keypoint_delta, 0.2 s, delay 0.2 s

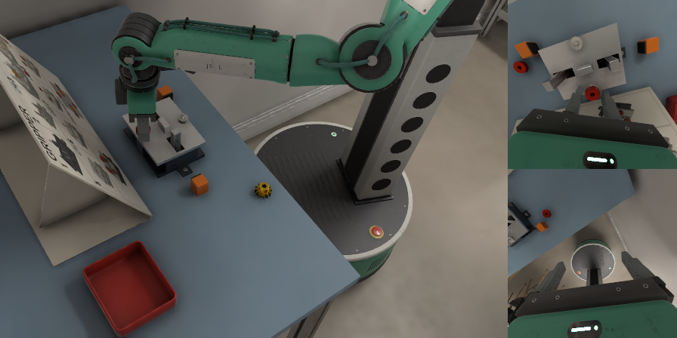R -63 672 1048, 0 100 0, -25 0 97, 110. L -117 810 707, 0 100 -1, 15 -1 -99, 36. Base. Camera 889, 9 79 61, 99 -12 0

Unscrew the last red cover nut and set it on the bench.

R500500500 L499500500451500516551499481 B500500500
